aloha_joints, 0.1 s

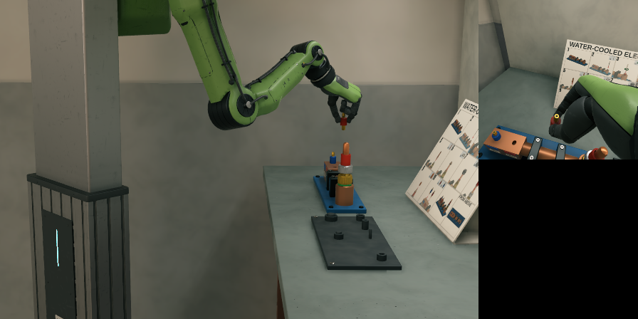R joints 7 15 110 -76 59, 548 -252 217, 31 28 -91, 68 -73 0, 4, tips 15 32 124, 16 59 126, 7 44 63, -10 42 56. Torso joints 914. Base. Camera -1082 -1558 560, 68 71 -22, 72 -69 1
[0.128, 0.263, 1.920, -1.329, 1.037, 0.04, 0.015, 0.032, 0.124, 0.016, 0.059, 0.126, 0.007, 0.044, 0.063, -0.010, 0.042, 0.056, 0.914, 0.000, 0.000, 0.000]

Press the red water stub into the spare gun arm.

[0.192, 0.167, 1.792, -1.240, 0.898, 0.00, 0.017, 0.050, 0.118, 0.019, 0.041, 0.119, 0.007, 0.044, 0.063, -0.010, 0.042, 0.056, 0.914, 0.000, 0.000, 0.000]
